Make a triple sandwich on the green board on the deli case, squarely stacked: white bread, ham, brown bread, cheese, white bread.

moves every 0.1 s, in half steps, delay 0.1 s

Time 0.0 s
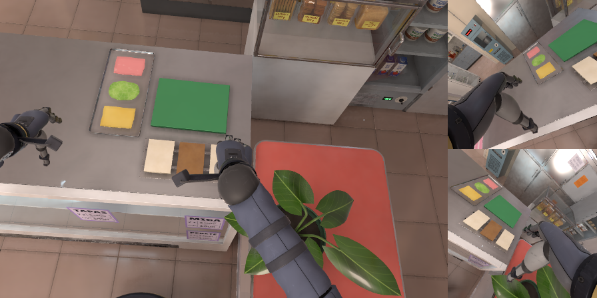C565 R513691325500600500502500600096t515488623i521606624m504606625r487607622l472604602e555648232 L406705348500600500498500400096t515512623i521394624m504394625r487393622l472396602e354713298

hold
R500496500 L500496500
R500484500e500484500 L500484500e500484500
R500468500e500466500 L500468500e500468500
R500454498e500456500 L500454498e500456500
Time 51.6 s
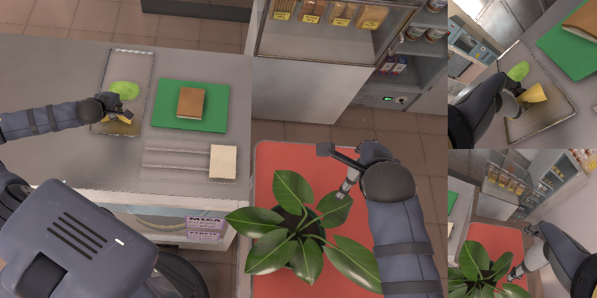C565 R578666315500600500553500585096t515488623i521606624m504606625r487607622l472604602e567623214 L428760401500600501491501400000t515464623i524449625m506449624r490459558l478459552e352700344

L500450500500518500500i499505499m500504499r500499499
L498448500500524500500l500499499
L498446500500530500500r499499499
L506444501498534500500t500492498i499505499m500504499r499499499
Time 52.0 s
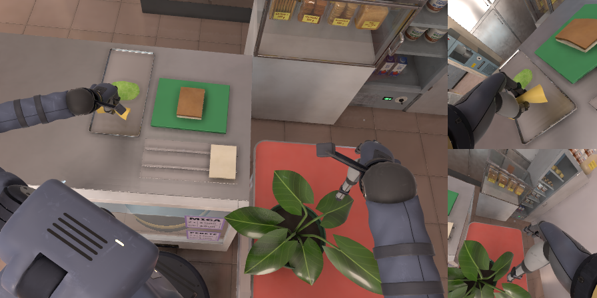C565 R578666315500600500553500585096t515488623i521606624m504606625r487607622l472604602e567623214 L428749401500600501473501404000t516465624i524450625m506450624r490458557l478458551e348690343

L515444506498536500500
L529456508500536500500r500499499
L543472508500536500500t500490497i498505498m500504498
L554486511500536500500m500505498
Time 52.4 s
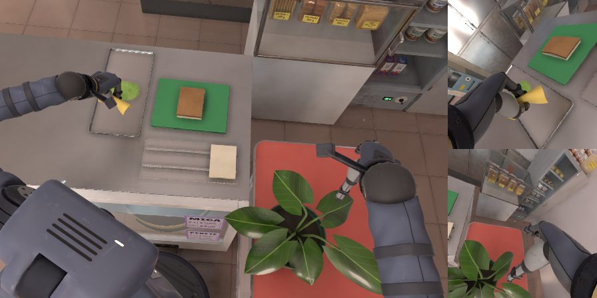C565 R578666315500600500553500585096t515488623i521606624m504606625r487607622l472604602e567623214 L434739402499600500448500415000t516465624i524450625m506450625r490457556l478458551e349691345

L558494514500536498500
L560498514500536498500i499506498
L560500514500536500500t500490497m499504498
L560500512500536500500
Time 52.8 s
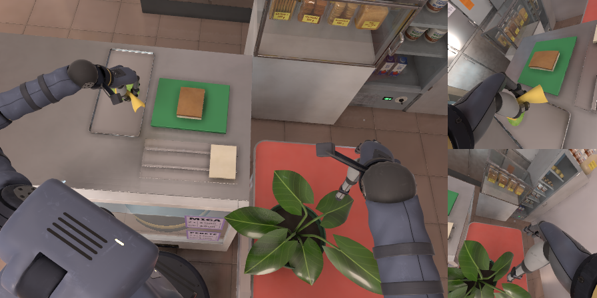C565 R578666315500600500553500585096t515488623i521606624m504606625r487607622l472604602e567623214 L447738405500600500426500433000t516465624i524451625m507451625r490457556l478458551e360702352

L560502510500538500500
L560504512500538500500t500489497
L558506514500536500500
L558504514500536500500
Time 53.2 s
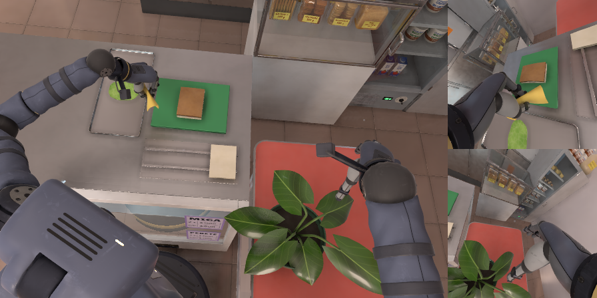C565 R578666315500600500553500585096t515488623i521606624m504606625r487607622l472604602e567623214 L461739408500600499410500457000t516465624i524451625m506451625r490457556l478458551e373709359

L560504514500536500500m499505498
L560504512502536500500
L560504512502536500500
L556504513500534500500
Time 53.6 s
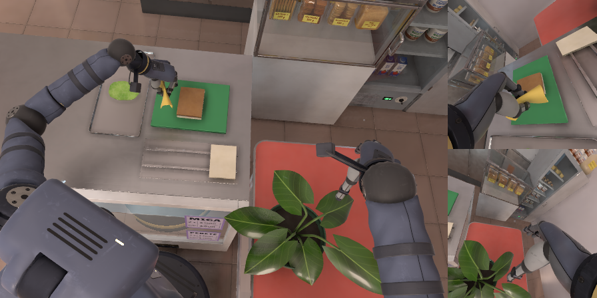C565 R578666315500600500553500585096t515488623i521606624m504606625r487607622l472604602e567623214 L474740411500600500401500483000t516465624i524451625m506452625r490457556l478458551e389711365

L552506509500532500500
L547506508500528500500
L543504506500526500500
L537504505500520500500
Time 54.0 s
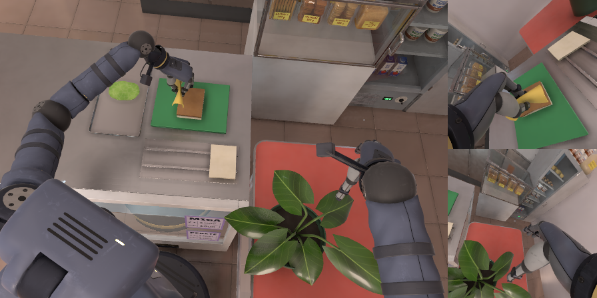C565 R578666315500600500553500585096t515488623i521606624m504606625r487607622l472604602e567623214 L485741413499600499400499506000t517465624i524451625m506452625r490457556l478458551e404710368

L535506505502516498500
L529504506502510500500
L521504505500504500500
L510500503500502500500
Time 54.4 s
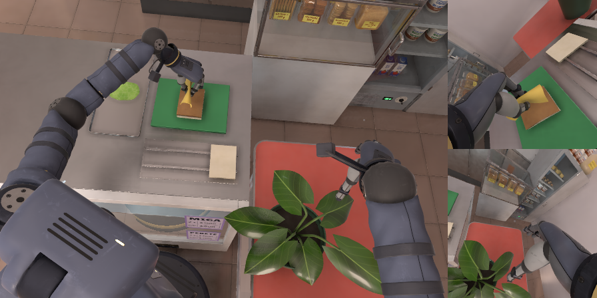C565 R578666315500600500553500585096t515488623i521606624m504606625r487607622l472604602e567623214 L492742415500600500401500514000t517465624i524450625m506452625r490457556l478458551e412709369

L504500499
hold
hold
hold
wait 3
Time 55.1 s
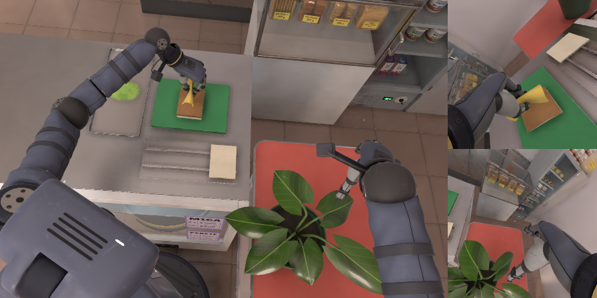C565 R578666315500600500553500585096t515488623i521606624m504606625r487607622l472604602e567623214 L492742415499600500401499515000t517465624i524450625m506452625r490457556l478458551e413709369

L497510504
L495522507
L497530504500500498500
L498532502502500498500
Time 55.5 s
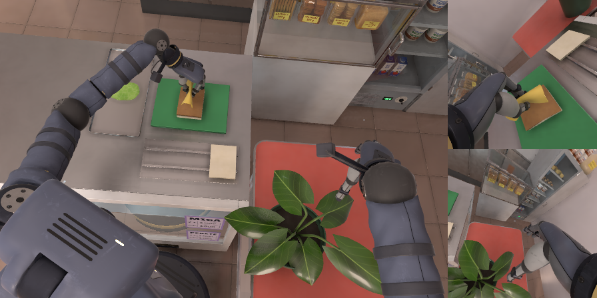C565 R578666315500600500553500585096t515488623i521606624m504606625r487607622l472604602e567623214 L491747416500600500401500515000t517465624i524450625m506452625r490457556l478458551e413710369

L500524500
L500516500
hold
hold
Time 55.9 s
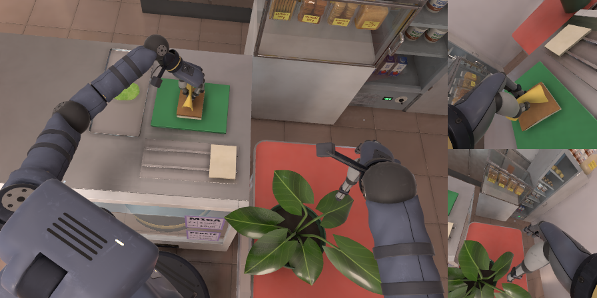C565 R578666315500600500553500585096t515488623i521606624m504606625r487607622l472604602e567623214 L491751416500600500401500515000t517465624i524450625m506452625r490457556l478458551e412712368

hold
Lt499492498i499503499m500501499
Lt498510502i502484503m502482504r500501503l500501501
Lt499531502i502458503m501460504r500501504l501502505
Lt499546498i501452500m500449501r500502508
Li499462497m499463498r500501505
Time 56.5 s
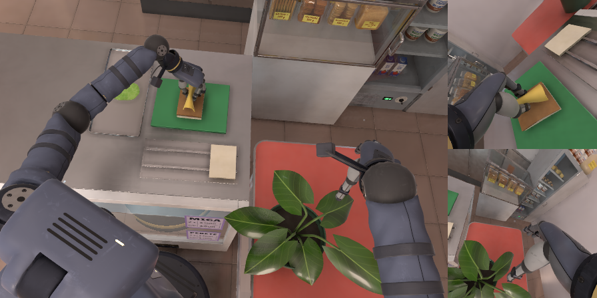C565 R578666315500600500553500585096t515488623i521606624m504606625r487607622l472604602e567623214 L491750416500600500401500515042t515482627i526426630m507426630r490458559l478460554e412712368

Lt500521496i497478495m499479496
Lm500490497r500500502l500500502
Lr500500502
Lt500501500r500500502
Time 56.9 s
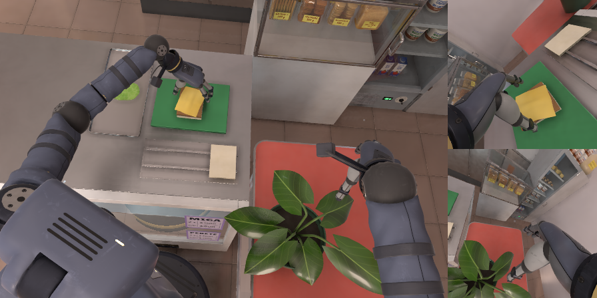C565 R578666315500600500553500585096t515488623i521606624m504606625r487607622l472604602e567623214 L491750416500600500401500515096t515512623i524395625m506395626r490459564l479460557e412712368

Lr500500502l500500502
hold
hold
Ll501501501
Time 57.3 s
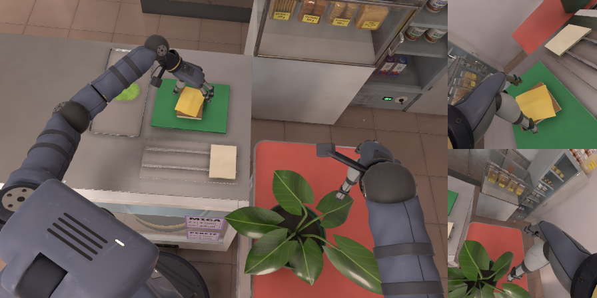C565 R578666315500600500553500585096t515488623i521606624m504606625r487607622l472604602e567623214 L491750416500600500401500515096t515512623i523394624m506393625r490459566l479461560e412712368

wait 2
L497504496500492500500
L495510495500484500500
L493516495500476498500
L491518495500470498500
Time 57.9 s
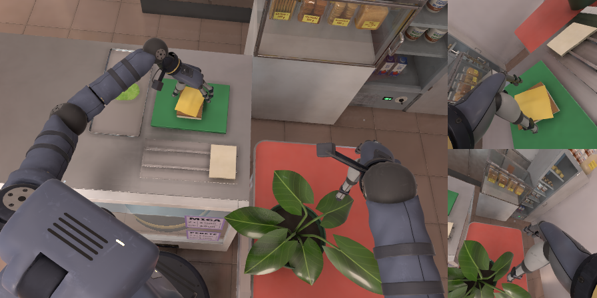C565 R578666315500600500553500585096t515488623i521606624m504606625r487607622l472604602e567623214 L491752415501600500400501503096t515512623i523394624m506393625r490459566l479461560e408714367

L494522497500476498500e473512492
L496522499500484498500
L500520498
L500514500500498500500
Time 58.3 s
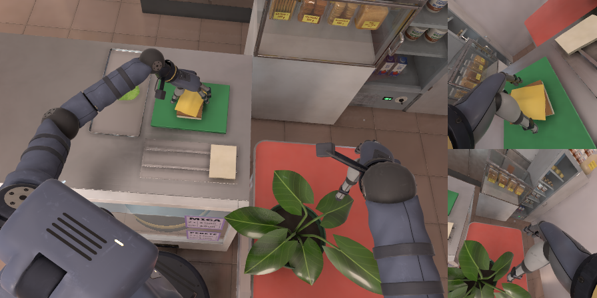C565 R578666315500600500553500585096t515488623i521606624m504606625r487607622l472604602e567623214 L490757414502600500401502490096t515512623i523394624m506393625r490459566l479461560e404717365

L500506500500496500500
L500502500500492500500
L500498500500486500500
L500498500500482500500
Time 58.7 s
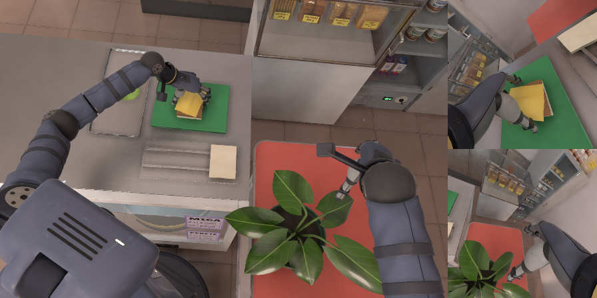C565 R578666315500600500553500585096t515488623i521606624m504606625r487607622l472604602e567623214 L490758414502600500401502484096t515512623i523394624m506393625r490459566l479461560e403718364

L500500500500480500500
L502500500500480500500
L502498500500482500500
L500498500500482500500
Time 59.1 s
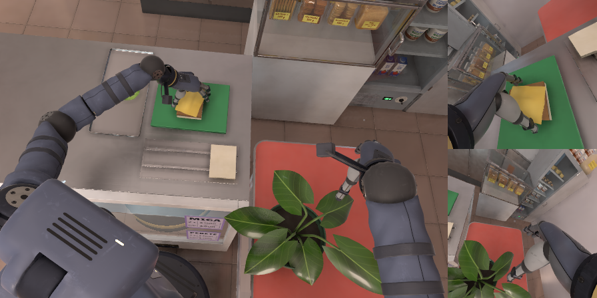C565 R578666315500600500553500585096t515488623i521606624m504606625r487607622l472604602e567623214 L490758414502600500405502469096t515512623i523394624m506393625r490459566l479461560e402718364

L500500500500484500500
L500500500500486500500
L500500498500490500500
L500502498500492502500
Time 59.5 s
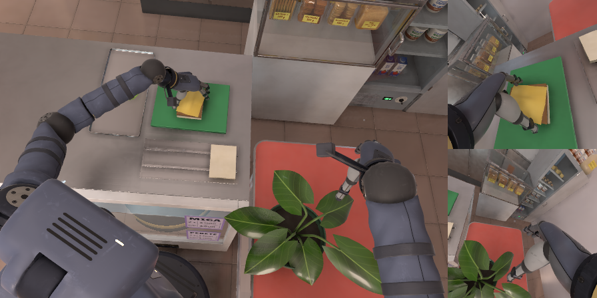C565 R578666315500600500553500585096t515488623i521606624m504606625r487607622l472604602e567623214 L490758414502600500409502459096t515512623i523394624m506393625r490459566l479461560e401719363

hold
L500500500500500500500
L500498500500506500500
L500498500500510500500
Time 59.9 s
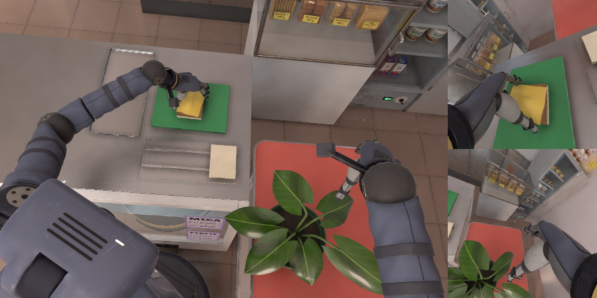C565 R578666315500600500553500585096t515488623i521606624m504606625r487607622l472604602e567623214 L490758414501600500409501459096t515512623i523394624m506393625r490459566l479461560e401719363

L500498500500508500500
hold
hold
L500490500
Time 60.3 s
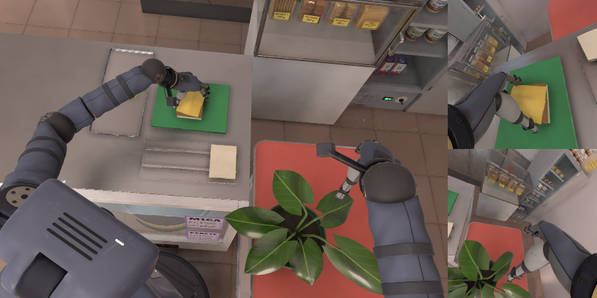C565 R578666315500600500553500585096t515488623i521606624m504606625r487607622l472604602e567623214 L490758414501600500407501462096t515512623i523394624m506393625r490459566l479461560e401719363

L500478500
L501460496500502500500
L506448487500506500500
L521454459500512500500
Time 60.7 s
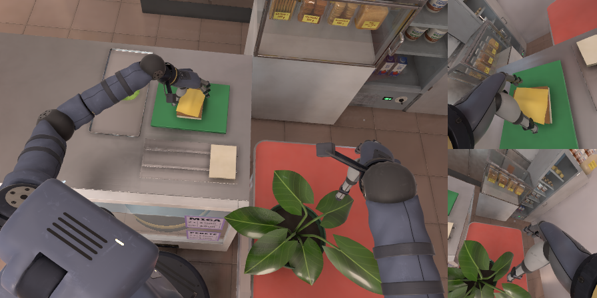C565 R578666315500600500553500585096t515488623i521606624m504606625r487607622l472604602e567623214 L491750413501600500407501464096t515512623i523394624m506393625r490459566l479461560e401716365

L537468430500518500500
L547484413500522500500
L550494405500522502500
L549504401498522502500e524508499
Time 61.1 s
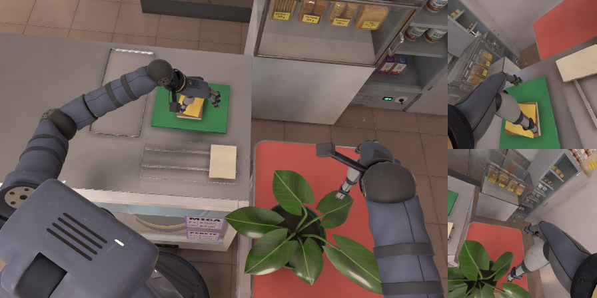C565 R578666315500600500553500585096t515488623i521606624m504606625r487607622l472604602e567623214 L500745395501600501402501479096t515512623i523394624m506393625r490459566l479461560e404718364

L548506403498522500500
L546508407498522500500
L543514414498520500500
L538516424500518500500
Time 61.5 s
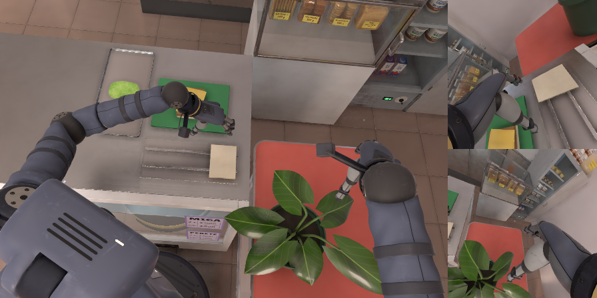C565 R578666315500600500553500585096t515488623i521606624m504606625r487607622l472604602e567623214 L510747374500600500400500495096t515512623i523394624m506393625r490459566l479461560e411720363

L534514435500516500500
L526514450500512500500
L517512463500508500500
L513508474
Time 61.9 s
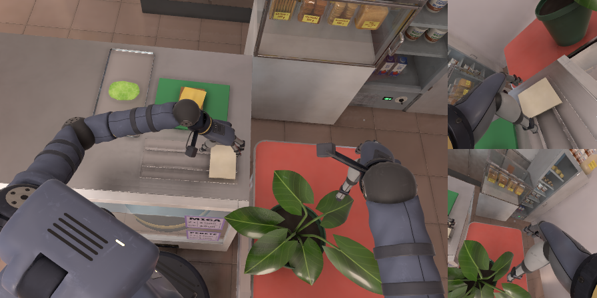C565 R578666315500600500553500585096t515488623i521606624m504606625r487607622l472604602e567623214 L516750363500600500400500505096t515512623i523394624m506393625r490459566l479461560e416723361

L508506485
L503502494
hold
hold
